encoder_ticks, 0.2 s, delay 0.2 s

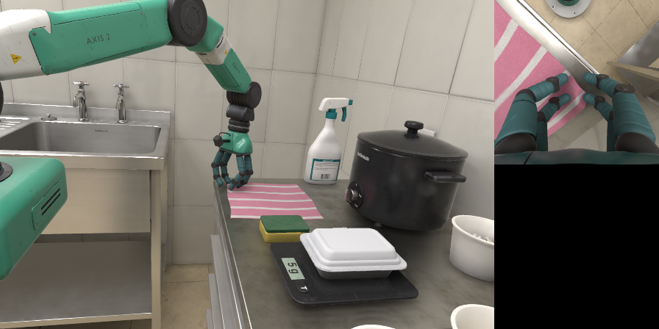R joints 44 66 61 0 61 -88, 490 -417 17, -9 10 -99, 72 69 0, 22, tips 18 -20 145, 18 18 146, -18 18 145, -18 -18 145. Torso joints 908. Camera -363 -280 357, 93 -20 -31, -18 -98 8
2551,2804,2739,2052,2739,1043,22,18,-20,145,18,18,146,-18,18,145,-18,-18,145,908

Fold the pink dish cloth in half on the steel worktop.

2557,2803,2740,2051,2740,1038,9,18,-14,145,18,11,145,-18,13,145,-18,-13,145,908
